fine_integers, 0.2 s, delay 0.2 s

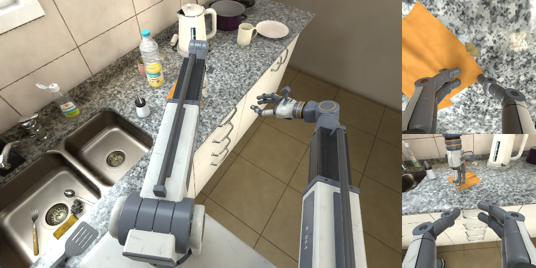R 608 208 1018, 3 91 -42, 100 -4 -1, 30, tips 0 -24 146, 12 23 147, -12 23 147. L 573 470 925, 0 1 -100, -27 -96 -1, 28, tips 0 23 145, 12 -22 147, -12 -22 147. Camera 19 44 1634, 46 34 -82, 60 -80 0
60812,20788,101768,-15649,-14858,-9823,3022,0,-2413,14584,1152,2319,14665,-1151,2319,14665,57252,47021,92511,-31021,4224,27,2764,0,2290,14531,1152,-2185,14678,-1151,-2183,14684

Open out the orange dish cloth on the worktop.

60802,20770,101771,-15649,-14859,-9822,3001,0,-2408,14590,1151,2284,14736,-1152,2284,14736,57584,46572,91461,-30815,5574,33,2804,0,2356,14576,1151,-2205,14694,-1152,-2203,14700
